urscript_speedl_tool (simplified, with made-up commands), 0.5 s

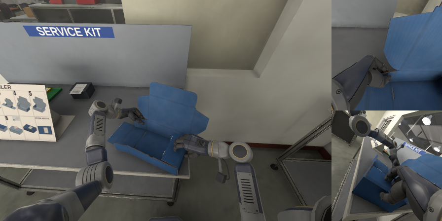R 69 545 286, -41 89 20, -81 -46 37, 40, tips 15 20 124, 21 75 125, 4 76 125, -12 69 121, -28 71 110. L -131 573 484, 69 66 -30, -26 -16 -95, 0, tips 16 -41 124, 18 -53 125, 4 -53 124, -12 -53 121, -28 -53 109. Base. Camera 1476, 0 71 71, 100 0 0

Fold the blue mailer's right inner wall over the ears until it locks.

right: speedl(in_tool([0.000, 0.000, 0.000, 0.00, 0.00, 0.00]), a=5)
right: rq_move(152)
right: set_thumb([0.003, 0.000, 0.000])
right: set_index([0.000, 0.000, 0.000])
right: set_middle([0.000, 0.000, 0.000])
right: set_ring([0.000, 0.000, 0.000])
right: set_little([0.000, 0.000, 0.000])
left: speedl(in_tool([-0.004, 0.012, 0.001, 0.12, 0.03, 0.13]), a=5)
left: rq_move(255)
left: set_thumb([-0.002, 0.001, 0.002])
left: set_index([0.000, 0.000, 0.000])
left: set_middle([0.000, 0.000, 0.000])
left: set_ring([0.000, 0.000, 0.000])
left: set_little([-0.002, 0.002, 0.001])
set_base([0.000, 0.000, 0.000])
